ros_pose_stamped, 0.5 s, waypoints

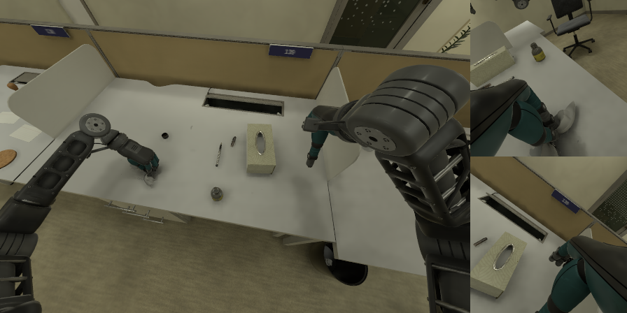R 495 -129 1001, 0 0 -100, 100 0 0, 96, tips 15 -12 123, 21 106 124, 4 106 125, -13 107 122. L 437 389 767, -14 -1 -99, 0 100 -1, 0, tips 15 -37 126, 21 -50 126, 4 -48 125, -12 -47 122. Base. Head 10 58. Camera 227 12 1320, 52 9 -85, 18 -98 0
right_pose: {position: {x: 0.4946, y: -0.1293, z: 1.0009}, orientation: {x: 0.707, y: 0.707, z: 0.000, w: 0.000}}
right_gripper: {position: 0.0960}
right_thumb: {thumb_x: 0.0149, thumb_y: -0.0120, thumb_z: 0.1231}
right_index: {index_x: 0.0211, index_y: 0.1056, index_z: 0.1242}
right_middle: {middle_x: 0.0039, middle_y: 0.1063, middle_z: 0.1253}
right_ring: {ring_x: -0.0126, ring_y: 0.1067, ring_z: 0.1216}
left_pose: {position: {x: 0.4367, y: 0.3885, z: 0.7670}, orientation: {x: 0.001, y: -0.998, z: 0.003, w: 0.068}}
left_gripper: {position: 0.0000}
left_thumb: {thumb_x: 0.0148, thumb_y: -0.0372, thumb_z: 0.1256}
left_index: {index_x: 0.0214, index_y: -0.0503, index_z: 0.1256}
left_middle: {middle_x: 0.0038, middle_y: -0.0479, middle_z: 0.1254}
left_ring: {ring_x: -0.0124, ring_y: -0.0473, ring_z: 0.1219}
base: {forward: 0.0000, left: 0.0000, turn_left: 0.000}
head: {pan: 0.176, tilt: 1.019}

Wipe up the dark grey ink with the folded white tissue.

left_pose: {position: {x: 0.4378, y: 0.3878, z: 0.7671}, orientation: {x: 0.001, y: -0.998, z: 0.003, w: 0.069}}
left_thumb: {thumb_x: 0.0158, thumb_y: -0.0532, thumb_z: 0.1205}
left_index: {index_x: 0.0204, index_y: -0.0413, index_z: 0.1216}
left_middle: {middle_x: 0.0042, middle_y: -0.0444, middle_z: 0.1236}
base: {forward: -0.0001, left: 0.0000, turn_left: 0.000}
